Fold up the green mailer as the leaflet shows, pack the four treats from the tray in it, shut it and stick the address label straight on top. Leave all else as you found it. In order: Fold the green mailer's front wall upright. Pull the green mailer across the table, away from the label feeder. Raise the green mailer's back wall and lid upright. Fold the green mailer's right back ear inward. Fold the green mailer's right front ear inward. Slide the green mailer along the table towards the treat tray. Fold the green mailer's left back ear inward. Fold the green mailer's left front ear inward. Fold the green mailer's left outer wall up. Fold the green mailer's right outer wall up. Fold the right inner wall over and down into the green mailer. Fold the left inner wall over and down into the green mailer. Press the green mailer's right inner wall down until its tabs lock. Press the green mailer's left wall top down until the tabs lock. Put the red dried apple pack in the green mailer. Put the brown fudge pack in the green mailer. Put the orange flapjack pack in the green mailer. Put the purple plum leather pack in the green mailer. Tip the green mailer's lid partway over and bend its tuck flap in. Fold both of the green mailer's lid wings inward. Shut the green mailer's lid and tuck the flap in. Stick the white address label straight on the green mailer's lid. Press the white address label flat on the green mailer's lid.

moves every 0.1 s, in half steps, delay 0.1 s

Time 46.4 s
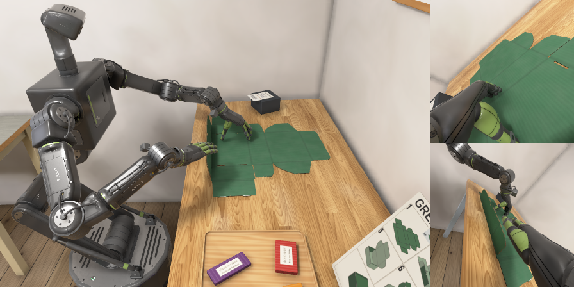C533 R474669466516596525553471580030t555604574i527644597m504653602r482645597l460622585e395652395 L514682537500600500400500504096t515513623i521394624m504394626r487393622l472396602e437648594

R553502438497476502500 L490498478
R552504441496478501500 L489498476
R551506447496478501500 L488498475
R547508452496478501500 L487496473
R545514455497478499500 L484498472
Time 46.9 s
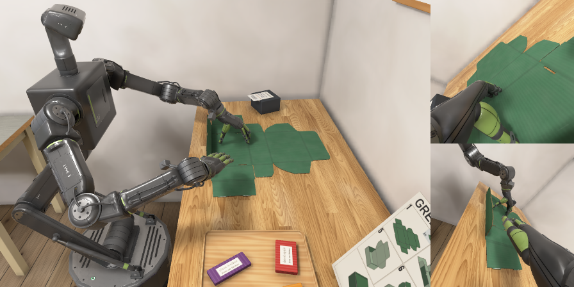C533 R488670450509596525534473590030t555604574i527644597m504653602r482645597l460622585e407649400 L511682530500600500400500504096t515513623i521394624m504394626r487393622l472396602e438649590

R541526460497482499500 L479498473
R540546466496484501500 L473498470
R536558471496486501500 L469498468
R527552479498488501500 L472498473
R517538486497492499500 L481498482e503498491
